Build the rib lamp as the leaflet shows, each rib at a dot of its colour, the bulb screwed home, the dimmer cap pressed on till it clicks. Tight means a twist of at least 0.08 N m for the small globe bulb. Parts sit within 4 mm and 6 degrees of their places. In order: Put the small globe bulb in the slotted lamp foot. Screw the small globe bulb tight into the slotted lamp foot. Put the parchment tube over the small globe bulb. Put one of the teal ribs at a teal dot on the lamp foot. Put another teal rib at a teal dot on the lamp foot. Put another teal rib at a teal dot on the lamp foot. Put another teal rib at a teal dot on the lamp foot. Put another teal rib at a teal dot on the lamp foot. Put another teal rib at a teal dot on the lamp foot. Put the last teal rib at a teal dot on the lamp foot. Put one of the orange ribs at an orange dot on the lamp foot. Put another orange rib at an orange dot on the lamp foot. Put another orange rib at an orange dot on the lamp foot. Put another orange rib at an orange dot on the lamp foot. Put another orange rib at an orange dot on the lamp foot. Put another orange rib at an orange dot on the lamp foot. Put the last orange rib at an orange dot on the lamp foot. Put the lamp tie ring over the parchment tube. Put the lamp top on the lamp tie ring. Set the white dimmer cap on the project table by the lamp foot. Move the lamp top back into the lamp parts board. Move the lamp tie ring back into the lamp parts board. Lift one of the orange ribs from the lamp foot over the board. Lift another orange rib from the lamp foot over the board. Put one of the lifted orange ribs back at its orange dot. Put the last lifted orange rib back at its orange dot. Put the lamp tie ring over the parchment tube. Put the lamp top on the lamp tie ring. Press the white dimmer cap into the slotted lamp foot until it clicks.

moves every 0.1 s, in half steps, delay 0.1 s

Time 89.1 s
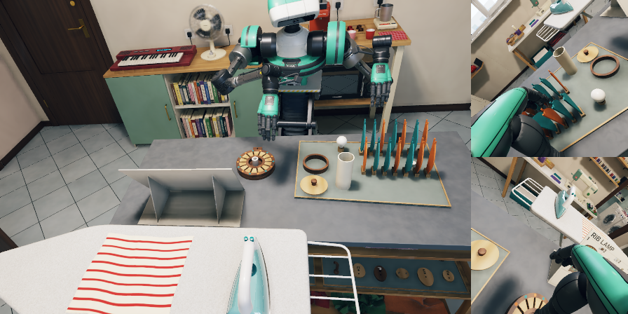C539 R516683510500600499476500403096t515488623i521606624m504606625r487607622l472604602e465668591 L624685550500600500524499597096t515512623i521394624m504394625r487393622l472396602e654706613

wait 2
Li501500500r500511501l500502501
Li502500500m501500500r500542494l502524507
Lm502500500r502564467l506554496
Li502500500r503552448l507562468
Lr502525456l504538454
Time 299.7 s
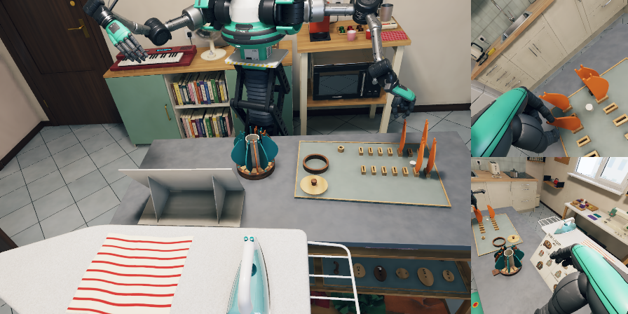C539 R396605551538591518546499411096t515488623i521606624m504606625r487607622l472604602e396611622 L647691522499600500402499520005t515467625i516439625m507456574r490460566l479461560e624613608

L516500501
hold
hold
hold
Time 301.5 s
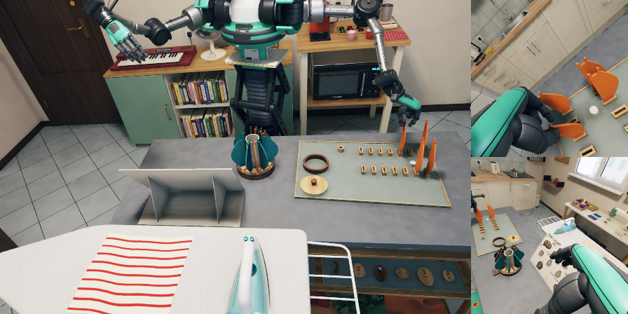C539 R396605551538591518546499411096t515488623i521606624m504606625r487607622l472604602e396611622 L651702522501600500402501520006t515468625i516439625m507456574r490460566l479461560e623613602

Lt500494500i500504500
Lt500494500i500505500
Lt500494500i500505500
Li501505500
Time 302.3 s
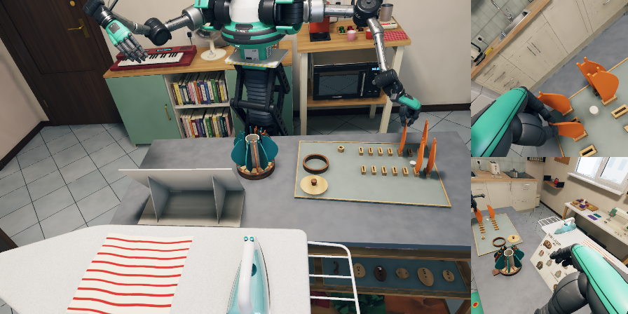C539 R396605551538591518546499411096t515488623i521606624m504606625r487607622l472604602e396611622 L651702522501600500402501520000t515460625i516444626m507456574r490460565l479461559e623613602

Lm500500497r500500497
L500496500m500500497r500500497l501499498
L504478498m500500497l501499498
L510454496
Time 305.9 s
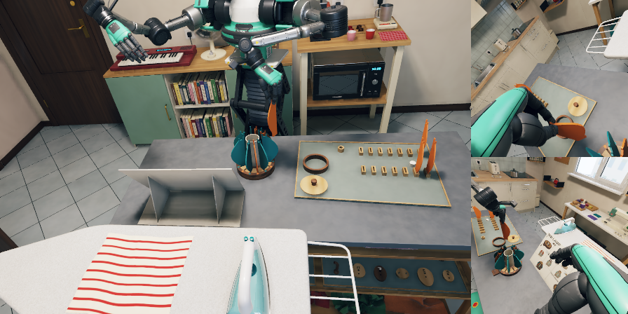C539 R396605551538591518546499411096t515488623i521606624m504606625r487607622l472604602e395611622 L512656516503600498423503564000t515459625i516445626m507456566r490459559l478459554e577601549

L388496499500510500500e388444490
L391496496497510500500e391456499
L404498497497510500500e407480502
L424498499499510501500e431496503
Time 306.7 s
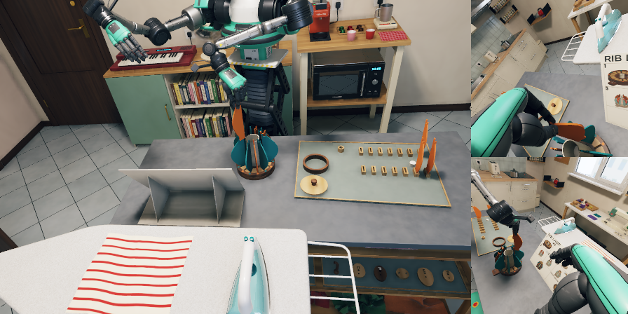C539 R396605551538591518546499411096t515488623i521606624m504606625r487607622l472604602e395611622 L481655516503600497430504572000t515459625i516445626m507456566r490459559l478459554e544590546

hold
hold
L501516501501496501500
L501538501501494501500
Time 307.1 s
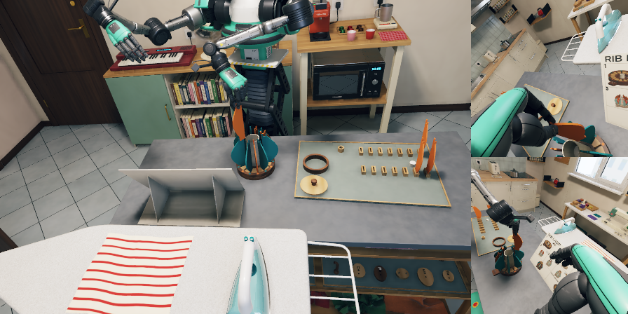C539 R396605551538591518546499411096t515488623i521606624m504606625r487607622l472604602e395611622 L481656516502600497430503571000t515459625i516445626m507456566r490459559l478459554e544591546

L504570501500492503500
L504594501500492503500e489540495
L503606500
L500606500
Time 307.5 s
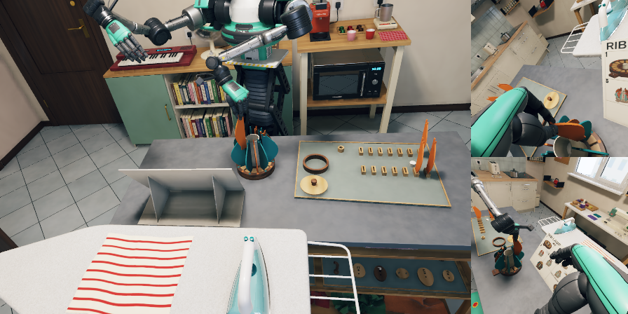C539 R396605551538591518546499411096t515488623i521606624m504606625r487607622l472604602e395612622 L482674516501600498426502567000t515459625i516445626m507456566r490459559l478459554e542599545

L499598501500500503500
L500590503e483546500
L501566501e484532502
L501542501e487520502
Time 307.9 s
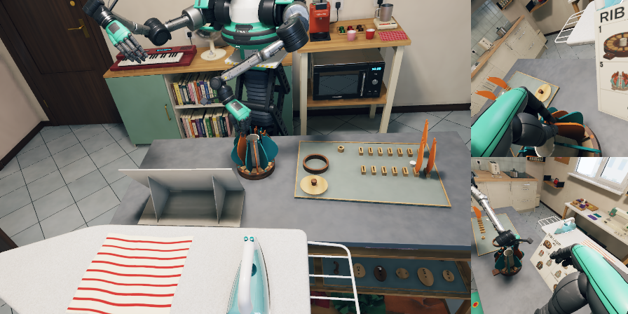C539 R396605551538591518546499411096t515488623i521606624m504606625r487607622l472604602e396611622 L482692516500600498426502567000t515459625i516445626m507456566r490459559l478459554e538608545

L501518501
hold
L500498500
hold
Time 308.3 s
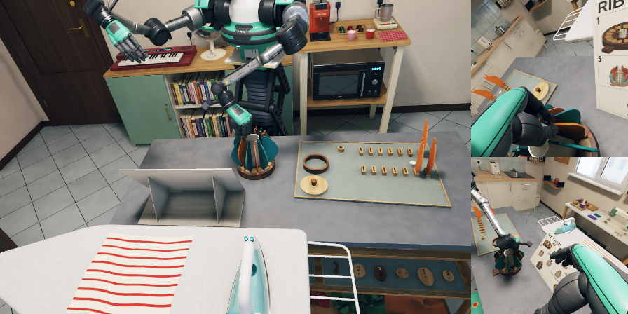C539 R396605551538591518546499411096t515488623i521606624m504606625r487607622l472604602e395611622 L482695516500600498426502567000t515459625i516445626m507456566r490459559l478459554e538609545

L500500500
L500504500
L500510500
L500514500
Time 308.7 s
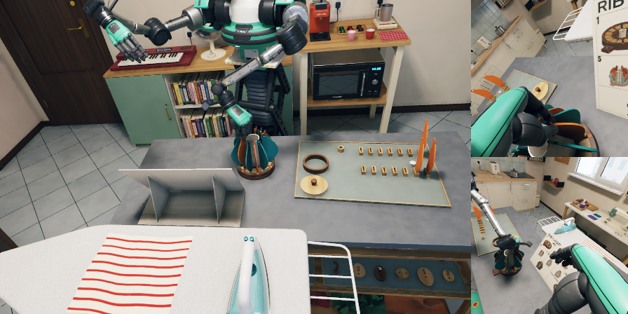C539 R396605551538591518546499411096t515488623i521606624m504606625r487607622l472604602e395611622 L482696516500600498426501567000t515459625i516445626m507456566r490459559l478459554e538610545

L500514500
L500508500
hold
hold
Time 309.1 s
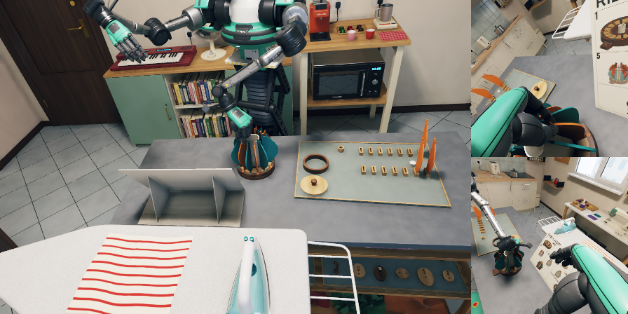C539 R396605551538591518546499411096t515488623i521606624m504606625r487607622l472604602e395611622 L482698516500600498426501567000t515459625i516445626m507456566r490459559l478459554e537611545

hold
hold
hold
L501500501
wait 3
L500502500500498500500
L500506500t501495498i501505498r500499500
Lt500498500i500502500r500499500
Lt500501500i500499500r500501500
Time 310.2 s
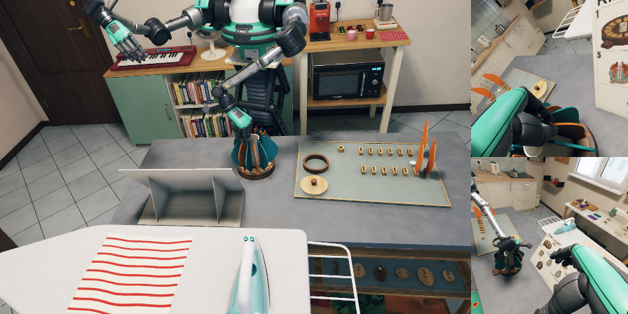C539 R396605551538591518546499411096t515488623i521606624m504606625r487607622l472604602e395611622 L482699516500600498425501567000t515460625i516445625m507456566r490459559l478459554e537612545

Lt500501500i500499500r500501500
Lt500502500i500498500
Lt500502500i499497500
Lt500504500i499496500
Lt500504500i500498500m500500502r500500502l500500502
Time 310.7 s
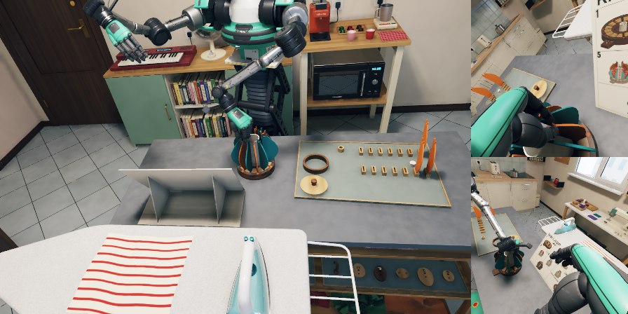C539 R396605551538591518546499411096t515488623i521606624m504606625r487607622l472604602e395611622 L482699516500600498425501567000t515462625i516442626m507456566r490459559l478459554e537612545

Lm500502504r500500504l500500503
Lm500502504
Lt500500499m500501504r500500504
Lr500500502l500500502
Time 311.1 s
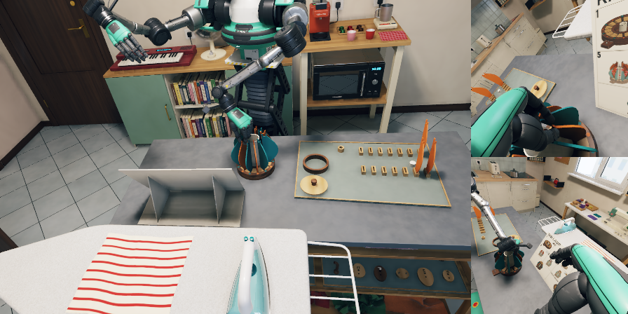C539 R396605551538591518546499411096t515488623i521606624m504606625r487607622l472604602e395611622 L482699516500600498425501567002t515466625i516440626m507458569r490460562l478459556e537612545

Lm500500502r500500502
Lm500500502r500500502
Lm500499502l500501501
hold
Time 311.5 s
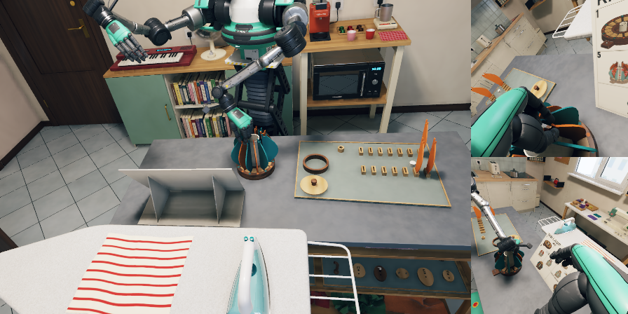C539 R396605551538591518546499411096t515488623i521606624m504606625r487607622l472604602e395611622 L482699516500600498425501567001t515465624i516440626m507458573r490460566l478459558e537612545

Ll501502501
Ll501501500
Ll501501501
hold
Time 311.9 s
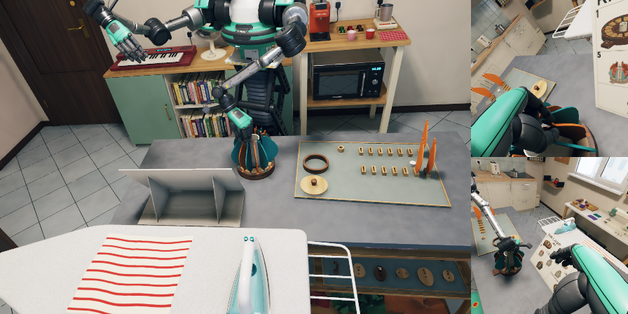C539 R396605551538591518546499411096t515488623i521606624m504606625r487607622l472604602e395611622 L482699516500600498425501567002t515465624i516440626m507457574r490460566l479461559e537612545

hold
hold
hold
hold
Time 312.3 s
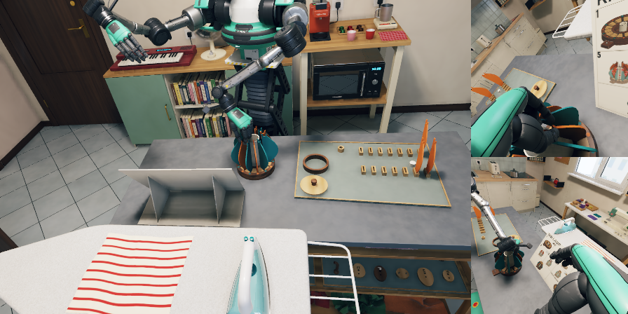C539 R396605551538591518546499411096t515488623i521606624m504606625r487607622l472604602e395611622 L482699516500600498425501567002t515465624i516440626m507457574r490460566l479461560e537612545

hold
hold
hold
L497484497
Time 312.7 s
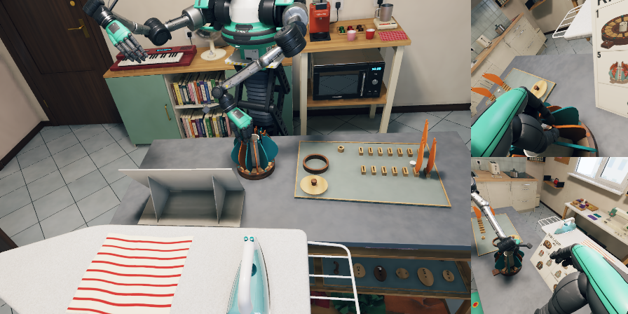C539 R396605551538591518546499411096t515488623i521606624m504606625r487607622l472604602e395611622 L482699516500600498425501567002t515465624i516440626m507457574r490460566l479461560e537612545

L493468493
L493456493
L496456499
L500470500
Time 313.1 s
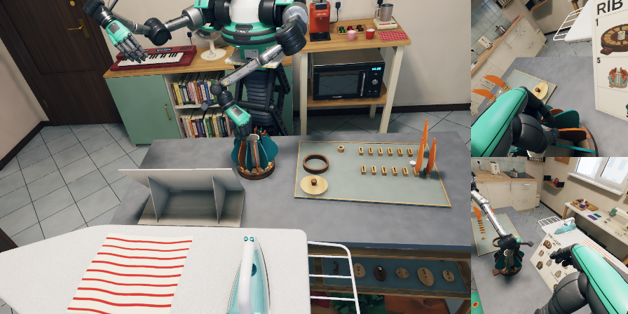C539 R396605551538591518546499411096t515488623i521606624m504606625r487607622l472604602e395611622 L481694515500600498425501567002t515465624i516440626m507457574r490460566l479461560e537610545

hold
L500498500
hold
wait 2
B498502496
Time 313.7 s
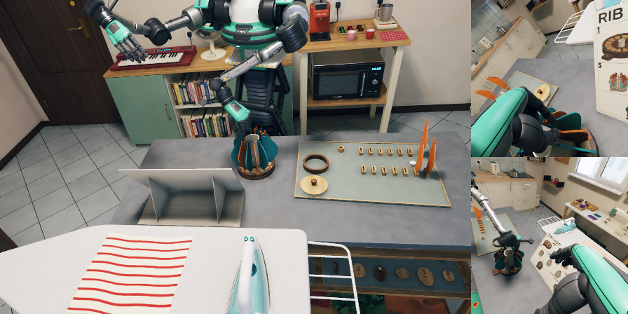C539 R396605551538591518546499411096t515488623i521606624m504606625r487607622l472604602e395611622 L481690515500600498425501567002t515465624i516440626m507457574r490460566l479461560e538608545

B490508484
B481518468
B474525455
B471528451
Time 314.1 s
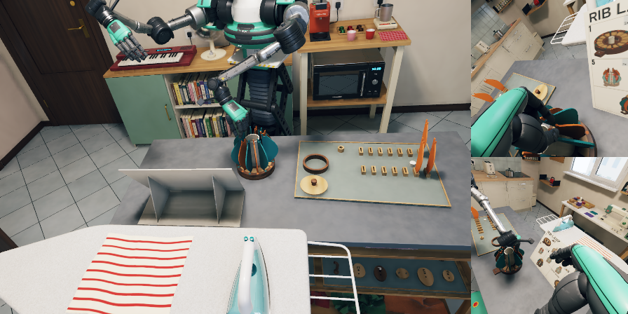C539 R396606562540590515538499408096t515488623i521606624m504606625r487607622l472604602e403611633 L478690520500600498431502572002t515465624i516440626m507457574r490460566l479461560e539608545

B472526455
B479520465
B489510481
hold
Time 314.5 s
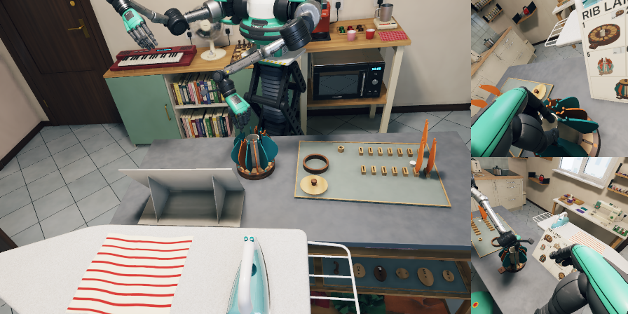C539 R403604578540591511529499404096t515488623i521606624m504606625r487607622l472604602e413611648 L480689528499600498438501579002t515465624i516440626m507457574r490460566l479461560e540608546

hold
hold
hold
hold
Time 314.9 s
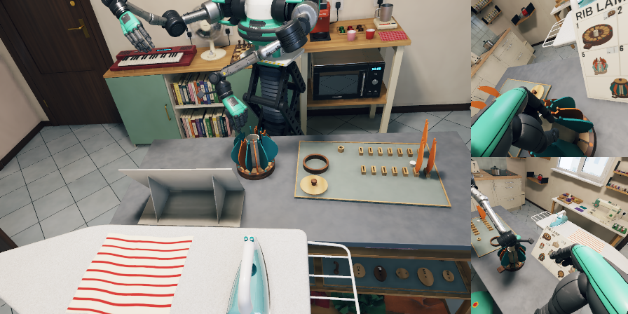C539 R400606577541590511529499404096t515488623i521606624m504606625r487607622l472604602e413611648 L477690527500600498439502579002t515465624i516440626m507457574r490460566l479461560e540608546

hold
hold
hold
hold
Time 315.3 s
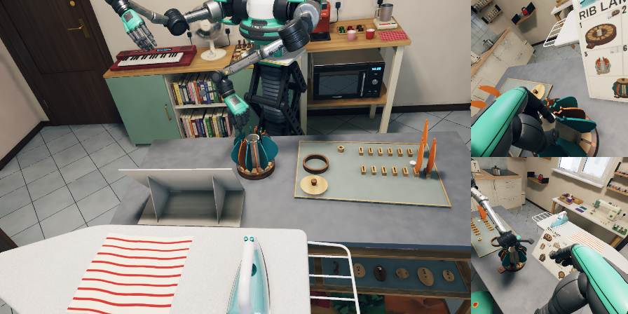C539 R401605577541591511529499404096t515488623i521606624m504606625r487607622l472604602e413611648 L478690527500600498438501579002t515465624i516440626m507457574r490460566l479461560e540608546

hold
L530498495500494500500
L561498489500488500500
L590500481500482500500
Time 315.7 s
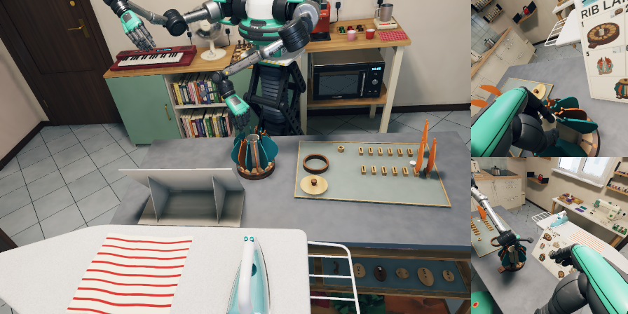C539 R401605578541591511529499404096t515488623i521606624m504606625r487607622l472604602e413611648 L483690526500600498435502576002t515465624i516440626m507457574r490460566l479461560e544608545

L604502478500480500500e582488481
L611502476503480500500
L611500476503480500500
L611500476501480499500
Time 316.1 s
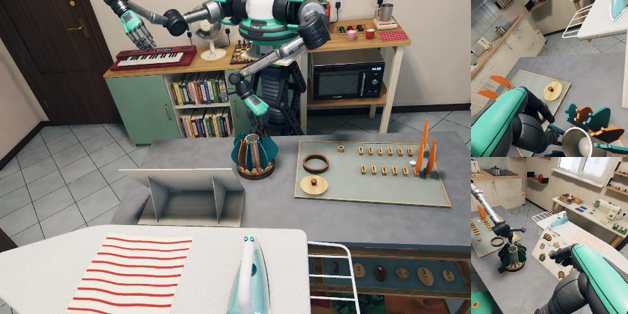C539 R401605577541591511529499404096t515488623i521606624m504606625r487607622l472604602e413611648 L502690522499600498427501568002t515465624i516440626m507457574r490460566l479461560e558606542

Re500500500 L611500476500480500500e591494503
L611500476500482500500e591494509
L611500476501482499500e591496515
L611500476501484499500e588502520
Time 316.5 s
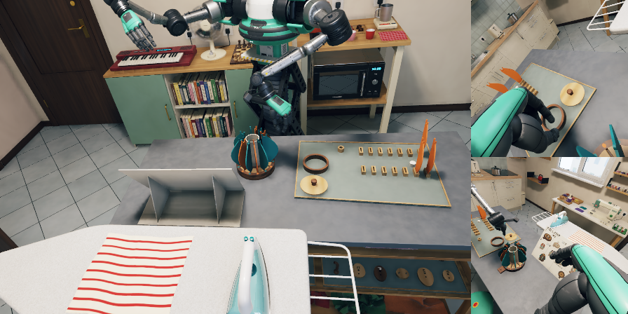C539 R401605577541591511529499404096t515488623i521606624m504606625r487607622l472604602e413611648 L525690517499600498418500557002t515465624i516440626m507457574r490460566l479461560e577605543

L610502475501484499500e594510529
L611502476500486500500e594522537
L611500476500486500500t500502500i499498499e590516542
L611500476500486500500
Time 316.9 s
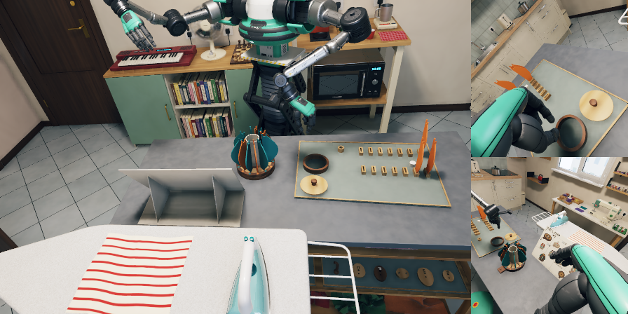C539 R401605577541591511529499404096t515488623i521606624m504606625r487607622l472604602e413611648 L551690511500600499412500547002t515466624i516440626m507457574r490460566l479461560e601608551

L610502475501486499500
L610500475500488497500
L610500475499488499500
L610500475500488500500
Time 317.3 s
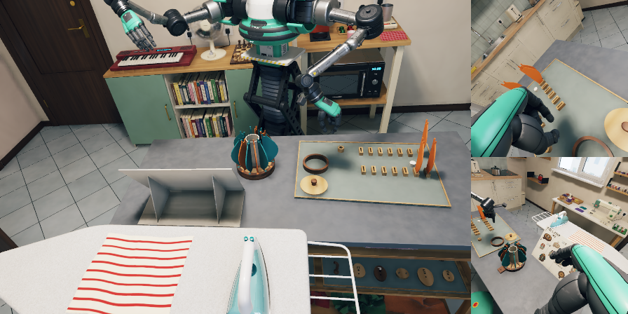C539 R401605577541591511529499404096t515488623i521606624m504606625r487607622l472604602e413611648 L572690507500600500408500540005t515467624i515439625m507457574r490460566l479461560e612609559

L610500475500488500500
L610500475499488499500
L611500476499488499500
L610500475500490500500
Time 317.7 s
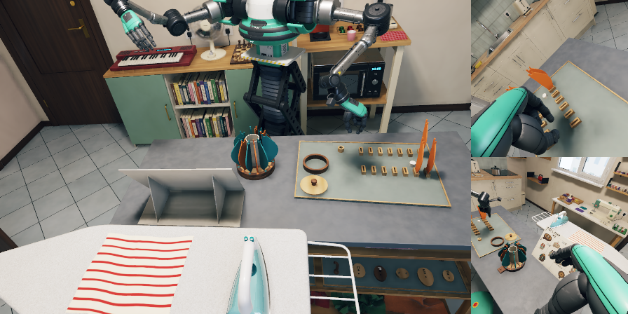C539 R401605577541591511529499404096t515488623i521606624m504606625r487607622l472604602e413611648 L597691501500600500405500531005t515467624i515439625m507457574r490460566l479461560e624612571

L611500473500490500500e522512535
L611500473500492500500
L610502475499492499500
L611502476499494499500
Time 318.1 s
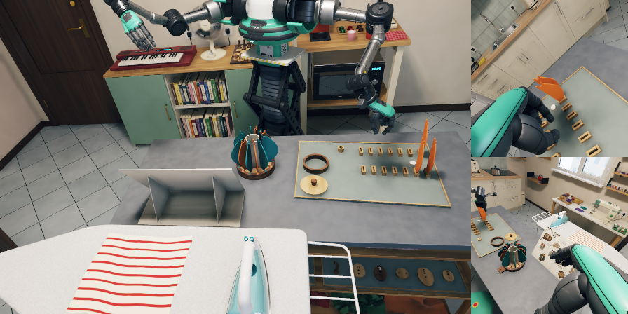C539 R401605577541591511529499404096t515488623i521606624m504606625r487607622l472604602e413611648 L621691496500600500403500525005t515467624i515439625m507457574r490460566l479461560e628614577

L611500473499494499500
L611500473
L608500473500496500500
L596500478
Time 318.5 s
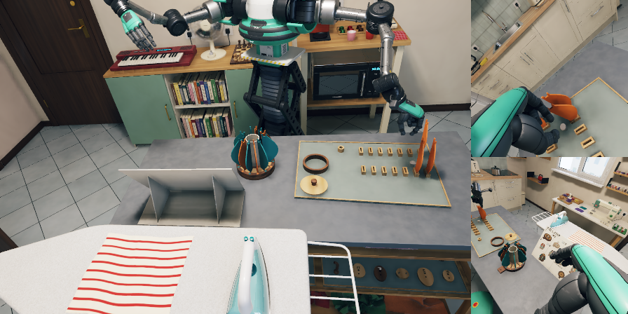C539 R401605577541591511529499404096t515488623i521606624m504606625r487607622l472604602e413611648 L644691491499600500402499522005t515467624i515439625m507457574r490460566l479461560e628613577

L575498483499498499500
L542498490
L515498495
hold
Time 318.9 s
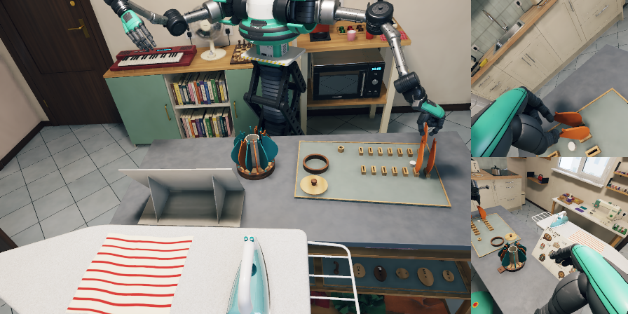C539 R401605577541591511529499404096t515488623i521606624m504606625r487607622l472604602e413611648 L654691489500600500402500521005t515467624i515439625m507457574r490460566l479461560e627613575

hold
L499522499500498500500
L500544497500496500500
L500556497
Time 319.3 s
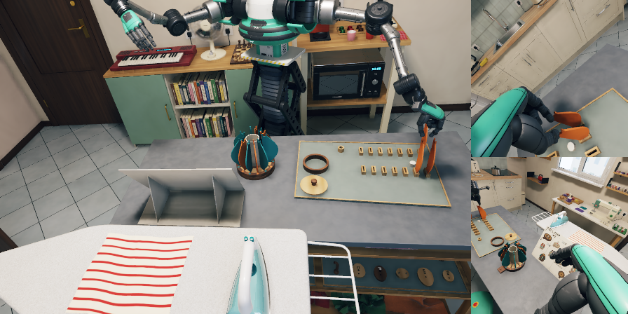C539 R401605578541591511529499404096t515488623i521606624m504606625r487607622l472604602e413611648 L654695489500600500402500520005t515467624i515439625m507457574r490460566l479461560e625613572

L500552500
L499532501
hold
L501500501
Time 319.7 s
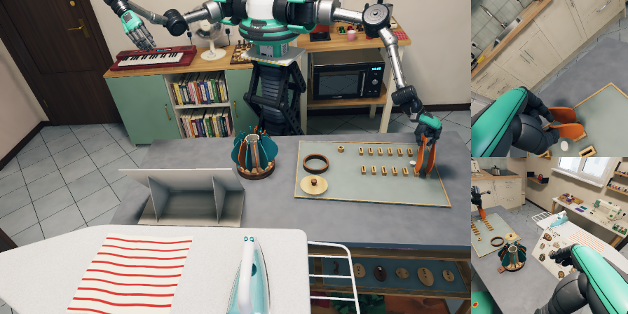C539 R401605577541591511529499404096t515488623i521606624m504606625r487607622l472604602e413611648 L654703489500600500402500519005t515467624i515439625m507457574r490460566l479461560e622613569

Lt500498500i500501500
L500500500t500495500i500503500
hold
Lt500496500i500503500
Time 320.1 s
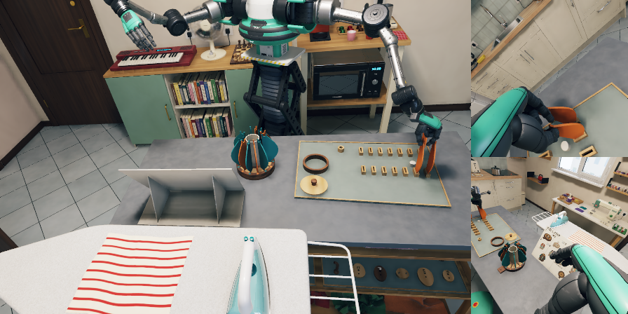C539 R401605577541591511529499404096t515488623i521606624m504606625r487607622l472604602e413611648 L654703489500600500402500519000t515464624i516441625m507457574r490460566l479461560e622613568

Lt500496500i500503500
Li500503500
Lt500496500i500504500
Lt500496500
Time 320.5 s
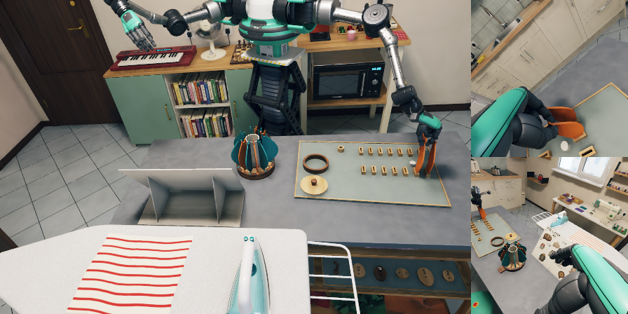C539 R401605577541591511529499404096t515488623i521606624m504606625r487607622l472604602e413611648 L654703489500600500402500519000t515461624i516443625m507457574r490460566l479461560e622613568

Lt500497499i500502499r500500499
Lt501495498i501504498m500500497r500500497l500500498
Li501505498l500500497
Lt501494498i501507498m500500497r500500497
